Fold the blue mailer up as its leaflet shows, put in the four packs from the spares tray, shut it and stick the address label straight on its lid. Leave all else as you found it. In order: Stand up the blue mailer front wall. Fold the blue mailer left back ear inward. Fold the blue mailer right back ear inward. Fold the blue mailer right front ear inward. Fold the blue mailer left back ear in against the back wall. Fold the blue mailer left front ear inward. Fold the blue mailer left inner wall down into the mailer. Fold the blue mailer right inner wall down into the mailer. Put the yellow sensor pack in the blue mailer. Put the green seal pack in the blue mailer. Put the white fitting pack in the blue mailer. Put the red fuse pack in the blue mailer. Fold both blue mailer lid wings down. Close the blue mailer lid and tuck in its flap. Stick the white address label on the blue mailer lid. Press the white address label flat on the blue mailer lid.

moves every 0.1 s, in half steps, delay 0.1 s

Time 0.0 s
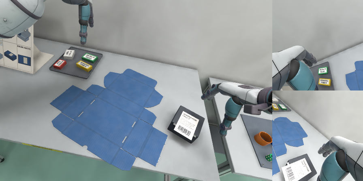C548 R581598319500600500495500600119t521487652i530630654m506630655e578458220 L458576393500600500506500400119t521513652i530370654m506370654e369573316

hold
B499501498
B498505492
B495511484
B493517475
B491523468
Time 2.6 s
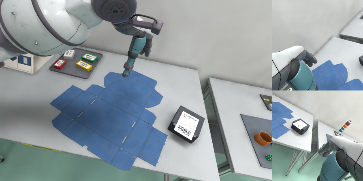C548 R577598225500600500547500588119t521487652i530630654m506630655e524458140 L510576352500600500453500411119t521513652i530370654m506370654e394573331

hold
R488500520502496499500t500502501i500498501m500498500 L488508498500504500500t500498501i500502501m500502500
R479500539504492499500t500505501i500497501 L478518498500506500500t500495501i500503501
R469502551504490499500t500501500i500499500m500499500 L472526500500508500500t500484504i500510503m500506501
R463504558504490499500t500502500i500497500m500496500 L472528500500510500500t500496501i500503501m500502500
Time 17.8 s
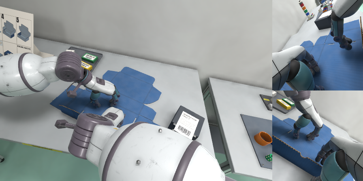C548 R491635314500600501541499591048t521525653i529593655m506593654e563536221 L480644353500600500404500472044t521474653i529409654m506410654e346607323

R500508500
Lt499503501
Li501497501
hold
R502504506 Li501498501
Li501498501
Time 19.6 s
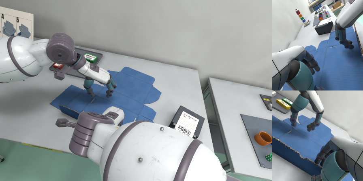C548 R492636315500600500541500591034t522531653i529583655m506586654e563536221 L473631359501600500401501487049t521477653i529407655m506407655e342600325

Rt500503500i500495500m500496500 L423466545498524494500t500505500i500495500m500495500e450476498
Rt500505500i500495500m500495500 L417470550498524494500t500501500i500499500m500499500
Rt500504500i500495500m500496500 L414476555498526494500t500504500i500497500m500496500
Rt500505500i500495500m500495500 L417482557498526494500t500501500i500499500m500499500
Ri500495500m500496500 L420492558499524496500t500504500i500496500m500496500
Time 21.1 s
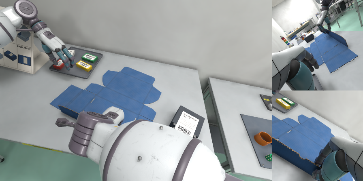C548 R492636315500600500541500591002t521543654i530566655m506566654e563535221 L419627398515599493411517543073t521489653i530395655m506395655e330592325

Rt501517495i499490496m500498498 L463526538498510501500t500506500i500493500m500494500
Rt502518494i499488495m500496498 L477516524499506503500t500509500i500490500m500490500
Lt500511500i500489500m500489500
Ri500488495 Lt500511500i500490500m500489500
Lt500511500i500490500m500489500
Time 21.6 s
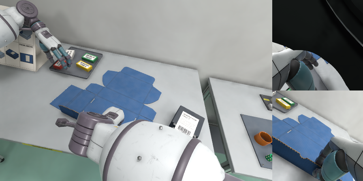C548 R492636314500600500541500591000t521547653i529565654m506566653e563535221 L412631405515598491414518548097t521500654i530383655m506383655e336589327

Lt500510499i500490499m500489500
Lt500508499i500493499m500492500
R499498498
R499498496
R499498496
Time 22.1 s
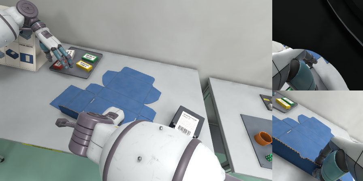C548 R492636314500600500541500591000t522547653i530565654m506566653e563535221 L412631405515599491414517548119t521513652i530372654m506370655e336589327

hold
hold
hold
Lt512494502i501493497m500498500
Lt549464500i502478490m500485498
Lt572428482i505467482m500467491
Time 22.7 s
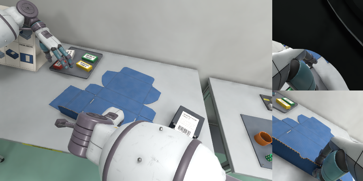C548 R492635314500600500541500591000t522547653i530565654m506566653e563535221 L412631405514599491414517548119t529510653i530371654m506369655e336589327

Lt558399457i506461473m501455481
Lt508396442i506467472m501463479
Lt482430457i503481482m501476482
Lt475466479m500488488
Lt486488493i501497496
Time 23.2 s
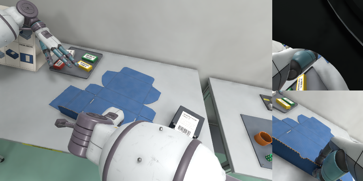C548 R492635314500600500541500591000t522547653i530565654m506566653e563535221 L412631405514599491414517548038t581377594i537325622m506313629e336589327

Lt491495498i500499498
Lt502502502i499502502m500500501
Lt523529519i497513513m500511511
Lt522566542i495526521m499528521
Lt488597555i494537523m499543523
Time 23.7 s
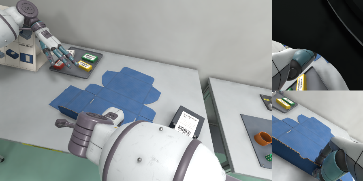C548 R492635314500600500541500591000t522547653i530565654m506566653e563535221 L412631405514599491414517548048t596401611i534340637m506324638e336589327

Rt501516495 Lt433609542i496527515m500542515
Lt430578519i498517508m500527508
Lt458537502m500515503
Lt487516496
Lt492504498i500504501m500506500
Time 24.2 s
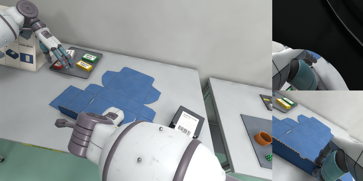C548 R492635314500600500541500591000t521547653i530565654m506566654e563535221 L412631405514599491414517548119t529508654i530369653m506368655e336589327

R499498498501500502500 L510494483t493502499i500503501
R500494494501500504500 L527486459502496499500t495496501i500503501m500500499
R498490490502500506500 L537480442502494499500i500504501m500502500
R499488486503500507500 L541478441499494498500t499496501i500502500m500501500e459512484
R500490483504500509500 L542478455494490496500t500493502i500503501m500503501
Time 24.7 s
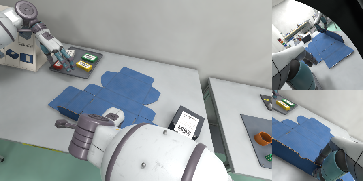C548 R491634312497600501541500591000t521547653i530565654m506566654e564535218 L419627395515599493412516546113t521508653i530376655m506373654e329592324

R502490482504500511500 L544484474487482494500t500498500i500501500m500502500
R502488482504500511500 L544486487482478492500t500497500i500504500m500505500
R502488482504500511500 L545488489479474491500t500500499m500505500
R502488482507500512500 L549486489477472492500t500498499i500502499m500505500
R502488482507500512500 L550488491477472492500t500498499i500503499m500505500
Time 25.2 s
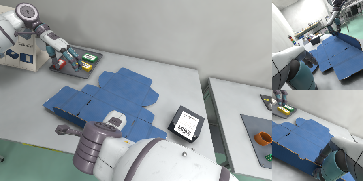C548 R491631308489599505541500591000t521547653i530565654m506566653e568536210 L430624390521596483407525527104t522504654i530380655m506378655e329595324

R503488480504500511500 L553486492477472492500t500496500i500504500m500505500
R502488482504500511500 L552490495477470492500t500495500i500506500m500505500e502514493
R502490482504500511500e514514458 L550492495477470490500t500494500i500506500m500505500
R502490482504500511500 L546492497477468490500i500505500m500505500
R503492486504500509500 L542496498477468490500t500495500i500506500m500505500e494518490
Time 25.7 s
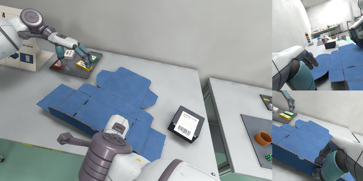C548 R491628303479597510541500591000t521547653i530565654m506566653e572540198 L445621388535588469407535492088t522496653i530388654m506387654e330601322

R503490490503500507500 L538490502477468490500t500495500i500506500m500505500
R500496494502500506500 L533496502477470492500t500495500i500505500m500505500
L527502502476470492500t500496500i500505500m500505500
R500498500 L523504504474472493500t500496500i500505500m500505500
L519510505473476496500t500496500i500505500m500505500
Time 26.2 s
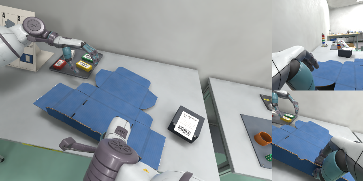C548 R491627302475596511541500591000t521547653i530565654m506566653e573540194 L453619388549579463414536463075t522490653i530396654m506394655e329603320

L517520506471480498500t500496500i500505500m500505500
L517528506470480499500t500496500i500504500m500505500
L514536507470482501500t500496500i500504500m500505500
L512540508472484500500t500496500i500503500m500505500
L510542509474484500500t500496500i500503500m500504500e505512496
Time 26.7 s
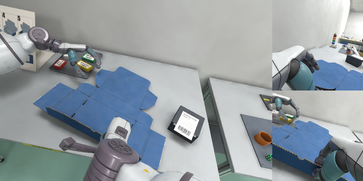C548 R491627302475596511541500591000t521547653i530565654m506566653e573540194 L458625390557567453423523441061t522484653i530403654m506402655e330606319

L507544508476484499500t500496500i500503500m500503500
L504542509478486500500t500496500i500503500m500503500
L503542507479488502500t499500500i500501500m500501500
L502528506486492501500t500495500i500504500m500502500
L501512502t500488499i500508499m500504499
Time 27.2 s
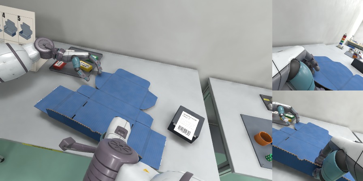C548 R491627302475596511541500591000t521547653i530565654m506567653e573540194 L460635392563556447431509428052t521479653i530407654m506406654e332611317

Lt501483498i500511499m500506499
Lt500502500i500497500m500499500
R500500500i499487495m501495498
Rt502524490i499481491m501492496 L491498504
Rt502526490i498480491 L476496510
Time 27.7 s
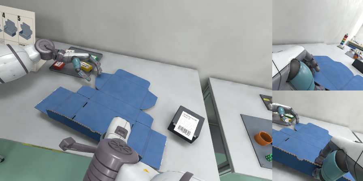C548 R491627302475596511541500591000t521547653i531565654m506566653e573540194 L460635392563556447431509428047t522475653i530408654m506407654e332611317

Rt502527489 L467494515
L465496516
R500498500501500504500t504529488i491486493m500490495 L477500511
R500498500502500506500 L491506504
R502498499504500509500 L501510497
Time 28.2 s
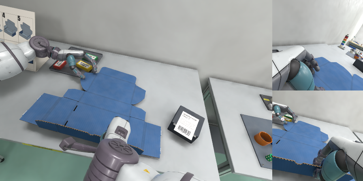C548 R491627302474596512541500591000t518547653i530562654m505568654e573540194 L452635395563556447431509428049t522477653i530407654m506407654e330610317

R502498499506500510500t510528489i502484493m502489495 L501512497499500498500
R500496500507500512500 L499514498
R498496501505500513500 L497514499
R498498501505500513500 L498514501502500499500e500500500
R498500501505500513500 L500514500
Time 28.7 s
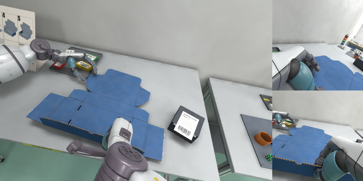C548 R491626302465592516541500591000t518547653i529563654m507567653e575543189 L452638394564555447431509428050t522477653i530407654m506406654e330612316

R500500500504500511500e505520479 L502514499
R500498500504500509500 L502512499500502500500m499500500
Rt510527489i500482492m499491496 L502508499
hold
R500498500501500504500
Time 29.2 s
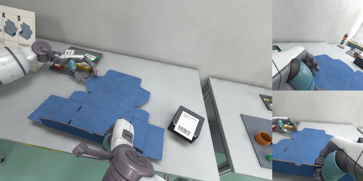C548 R490625302459590518541500591000t518547653i530563654m506567653e576546185 L453641394564556447431510429050t522477653i530407654m505407654e331612316

L500502500
hold
R500500500501502502500t511528489i499482491 L500500500
L500488500t500499500
R500500500 L502470499t500493499i500504500m500502500
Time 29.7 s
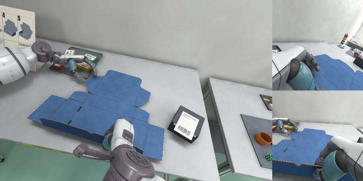C548 R490625302459589519541500591000t517547653i526563654m505567653e576546184 L453640394564556446431510428050t522477653i530407654m505407654e331612316

Rt513528489i503483492 L504458499t501485498i500509499m501505499
L503454497t502476495i500515497m501508498
R500496500500502500500 L499468498t502475494i500516497m500510498
R501492502500506500500 Lt499510502i500495501m500499501
R500486504497508499500 Li500490503m500497502
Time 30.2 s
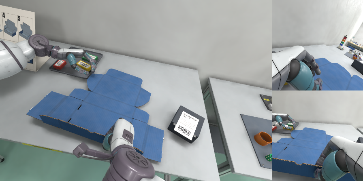C548 R490625302459589519542500591000t517547653i525563654m505567653e576546184 L453632394563556447431510428011t523451648i530424652m506416652e329609317

R500484506497510499500
R500480506497512499500
R500480506497514499500
R501480508497514499500 L502498499
R501482508497512499500
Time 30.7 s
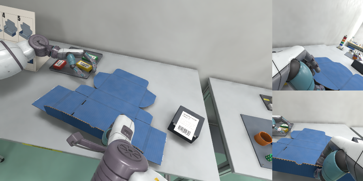C548 R491620304462590521552502586000t517547653i526563654m505567653e575544187 L453632394563556446431510428040t521472653i530412655m506412654e329609317

R500486506497510499500
R500488504497508499500
hold
R501496502
hold
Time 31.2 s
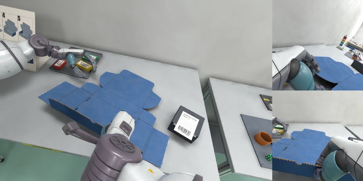C548 R491618305464591522557503582000t517547653i526563654m505567653e574541191 L453632394563556446431510428040t521472653i530412655m506412654e329609317

Rt514528489i503482492
Lt500499500i500501500m500501500
R501494502498500501500 L499504498497500499500t500498500i500502500
R501484504496500501500 L501508497494502500500t500493499i500505499m500502499
R503472507494500502500 L500512496492504501500t500499500i500502500m500502500
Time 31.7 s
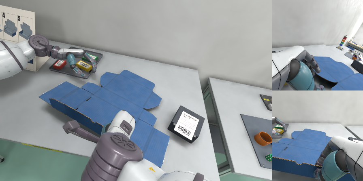C548 R491617305464591521557504582000t518547653i526563654m505567653e574540191 L453632394564555446431509428037t521471653i530414655m506413654e329609317

R506462510493500505500 L502512495490504502500t500497500i500503500m500504500
R508456514490500506500e494472502 L500512494490502502500t500498501i500503501m500504501
R508452516489500504500 L500510494492502501500i500504500m500505500e506498504
R510452520487500505500 L500512494492504501500t500496500i500504500m500505500
R509448522487500505500e490466513 L500508496491504499500t500498499i500503499m500501499
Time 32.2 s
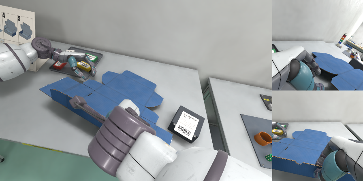C548 R492606308460591514557512581000t518547653i526563654m505566653e573534192 L453635392561551440429503430027t522466653i529419655m506419655e331610317

R509454522488500507500 L502518493490504502500t501490498i500508498m500503499e512506502
R507454523490500506500 L504514494490504502500t500499500i500502500m500502500
R509452522491500504500e491474516 L505504496492504501500t499498501i500503501m500504501
R509464518491500504500 L501518491490504502500t499499501i500502501m500504501
R508468516493500503500 L502512495492502501500i500505500m500505500
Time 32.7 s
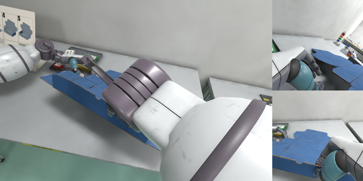C548 R494595313456590504556524579000t518547653i526563654m505566653e570526195 L454638390559546433426496433017t521462653i529424655m506423655e335610318

R507478512494500502500 L502514495492502501500t500495500m500505500
R505486507 L503508497494502500500t500499500i500501500m500501500
Lt501491498i500506498m500503499
Lt500499500i500501500m500501500
R500500500 L499498498t500497499i500502499m500502499
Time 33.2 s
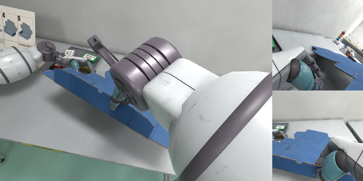C548 R496590316455589501556527579000t518547653i526563654m505566653e569523197 L454640389558542430425493434003t522454652i529432654m506429654e338611318

Lt499503501i500497501m499500500
Lt499500500i501500500
Rt514529488i503481491m501493496 L517502489t500494498i500503499m500502499
L538504472t500500501i500499500m500499500
L555506459t500501501i500498501m500499501
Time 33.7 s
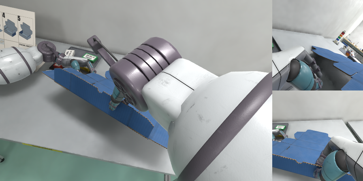C548 R495590316455589501556527579000t519547653i527563654m506566653e569523197 L456640387558542430425493434001t521452652i530432653m506430654e338611318

L558506457m500499501e508512499
L552504462t500501500
L541504467
L535500473
L535502473
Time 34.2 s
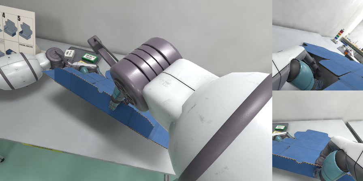C548 R496590316455589501556527579000t519547653i528564654m506566653e569523197 L469641378558543430425493434006t521455653i530429655m506429654e340614317

L534500472
L534500472
R499506496 L524500480501500497500
R494516491504500499500 L514502492504502494500
R492528484509500496500 L506502500506502493500
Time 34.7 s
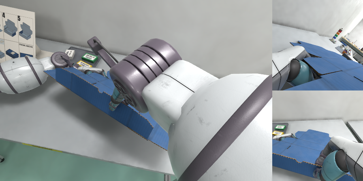C548 R496591315455589502556527579000t520547653i528564654m506566653e569523197 L477642372558542430425494434006t521455653i530429655m506429654e342616316

R489540477514500492500 L506500500506500493500
R486552471517498489500 L506500500506500493500
R485560467519498488500e514540481 L506500500508500493500
R484572465523498487500 L505502502508500493500e504504499
R485580463525498486500 L505502502507500495500
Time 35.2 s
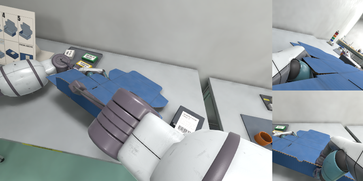C548 R493604309463592514557511582000t520547653i528564654m506565653e572529193 L479642372560543432424503435006t521455653i530429655m506429654e344619315

R485586463525498486500 L505504502507502495500
R485580467525498486500 L507498502508502493500
R486578471525498486500m500495498e505558502 L505502502504500494500
R489574477523498487500e501538513 Le503506497
R491566482519498488500e498522522
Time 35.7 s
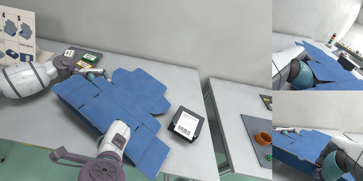C548 R490625301474590534555485582000t521547653i528564654m506565653e575545191 L480643373562543434424510435006t521455653i530429655m506429654e345622314

R493550488517498489500e495512526 Le504490499
R494552485512498491500e494520524
R495530493510498494500e495510521 L501492502
R497528493505500496500 Le500502500
R499514498
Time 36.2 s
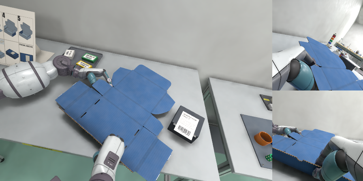C548 R488636299480587545552471580000t522547653i528564654m506564652e574550196 L480643372562543434424510435006t521455653i530429655m506429654e345622314

Rt509528488
Lt501500500
hold
hold
R504502500500498500500
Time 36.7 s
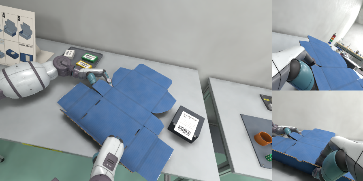C548 R488636299481587546552470580000t522547653i528564654m506565652e573550197 L480642373562543434424510435006t521455653i530429655m506429654e345621314

R510502503500496500500
R517500506498494501500
R523500508498492501500
R529498512500490500500t508528489m500496499
R531500513501488502500
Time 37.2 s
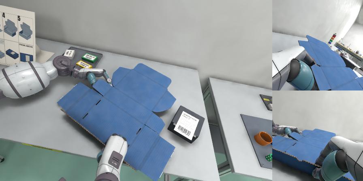C548 R491636300479587544548470582000t522547653i528564654m506564652e574548194 L480642373562543434424510435006t522455653i530429655m506429654e345621314

R529500512501488502500
R527500513500490500500
R522500511500492500500t507528488i501479490m501497498
R516502509500494500500
R509500505501496502500 Lt500500501
